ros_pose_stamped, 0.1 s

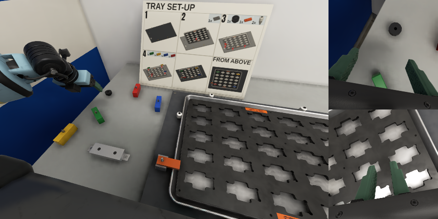R 436 -489 140, 48 -12 -87, -22 -98 1, 24. L 541 434 98, 48 14 -86, 26 -97 -1, 83. Base. Camera 192 17 432, 66 15 -73, 22 -98 0
right_pose: {position: {x: 0.4359, y: -0.4887, z: 0.1398}, orientation: {x: 0.961, y: -0.106, z: 0.253, w: 0.034}}
right_gripper: {position: 0.0245}
left_pose: {position: {x: 0.5405, y: 0.4340, z: 0.0978}, orientation: {x: -0.958, y: -0.123, z: -0.258, w: 0.040}}
left_gripper: {position: 0.0834}
base: {forward: 0.0000, left: 0.0000, turn_left: 0.000}

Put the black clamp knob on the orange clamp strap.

right_pose: {position: {x: 0.4364, y: -0.4883, z: 0.1397}, orientation: {x: 0.961, y: -0.105, z: 0.253, w: 0.034}}
left_pose: {position: {x: 0.5556, y: 0.4346, z: 0.0912}, orientation: {x: -0.971, y: -0.084, z: -0.220, w: 0.035}}
left_gripper: {position: 0.0744}
